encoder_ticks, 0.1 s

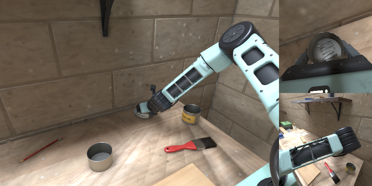R joints 37 70 42 103 27 -40 120, 870 -192 23, 74 -9 -67, -12 -99 1, 98. Torso joints 780. Camera 218 198 530, 78 -42 -47, -47 -88 1
2470,2846,2525,3219,2358,1598,3416,98,780

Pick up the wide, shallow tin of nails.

2473,2842,2528,3224,2355,1599,3416,88,781
